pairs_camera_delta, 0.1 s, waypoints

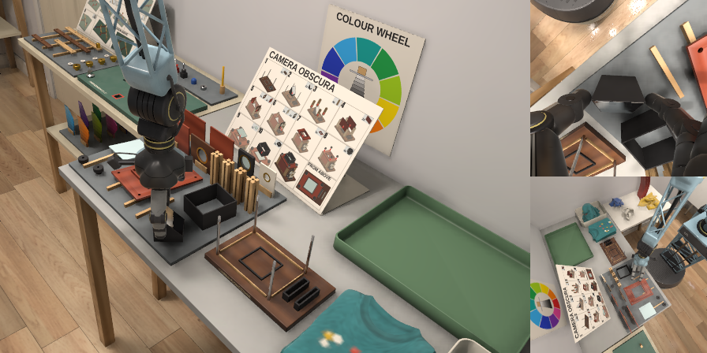R -225 81 1043, -9 80 59, -7 -60 80, 74, tips 0 -50 176, 30 123 158, 0 47 178, -30 123 158. Camera 768, 10 -80 -59

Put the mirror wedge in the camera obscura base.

position x=+0 y=+0 z=+0 grip=-24 thumb thumb_x=+0 thumb_y=+13 thumb_z=+0 index index_x=+0 index_y=+2 index_z=-1 middle middle_x=+0 middle_y=-14 middle_z=+0 ring ring_x=+0 ring_y=+2 ring_z=-1
